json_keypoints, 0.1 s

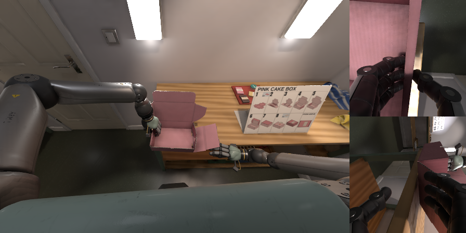R 346 -243 821, 24 94 -26, 6 25 97, 53, tips 0 -36 145, 23 34 146, 0 35 147, -23 35 147. L 482 97 864, -1 -7 -100, 11 99 -7, 8, tips 0 14 145, 23 -11 147, 0 -11 147, -23 -11 147. Base. Head -4 54. Camera 127 -7 1502, 59 -4 -81, -7 -100 0
{"right": {"points": [317.1, -355.4, 852.2, 344.0, -252.2, 786.1, 348.7, -234.1, 856.6], "thumb": [0.0, -35.8, 144.7], "index": [23.0, 34.2, 146.4], "middle": [0.0, 34.8, 146.5], "ring": [-23.0, 34.5, 147.0]}, "left": {"points": [483.2, 105.0, 983.5, 483.7, 110.4, 862.9, 480.5, 83.1, 864.8], "thumb": [0.0, 14.4, 145.1], "index": [23.0, -10.9, 146.9], "middle": [0.0, -10.8, 146.8], "ring": [-23.0, -10.9, 146.9]}, "base": [0.0, 0.0, 0.000], "head": [-0.068, 0.941]}

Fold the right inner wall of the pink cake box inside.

{"right": {"points": [317.0, -355.3, 852.2, 344.0, -252.1, 786.2, 348.6, -234.0, 856.7], "thumb": [0.0, -35.6, 144.8], "index": [23.0, 34.5, 146.4], "middle": [0.0, 34.8, 146.6], "ring": [-23.0, 34.3, 147.0]}, "left": {"points": [483.3, 105.0, 983.4, 483.6, 109.8, 862.8, 480.6, 83.8, 864.6], "thumb": [0.0, 12.1, 144.0], "index": [23.0, -8.1, 146.7], "middle": [0.0, -9.3, 146.3], "ring": [-23.0, -9.3, 146.4]}, "base": [0.0, -0.1, 0.000]}
